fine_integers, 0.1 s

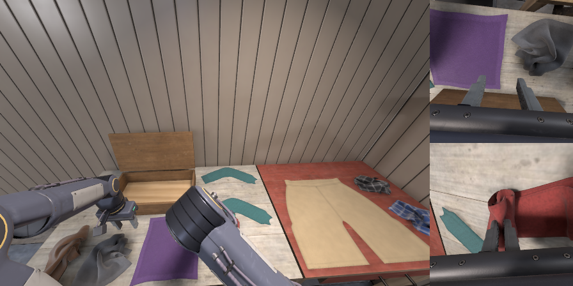R 401 -114 53, 7 -44 -90, -11 89 -44, 9. L 367 310 221, 0 0 -100, 1 100 0, 50. Base. Camera 61 -5 796, 83 -6 -56, -8 -100 0
40139,-11421,5335,-1940,30105,-6996,852,36712,31016,22069,113,31412,18,5029,0,0,0

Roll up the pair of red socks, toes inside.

39930,-10225,4338,-3350,29398,-8237,409,36712,31035,22060,113,31410,23,5029,-1,-11,-4
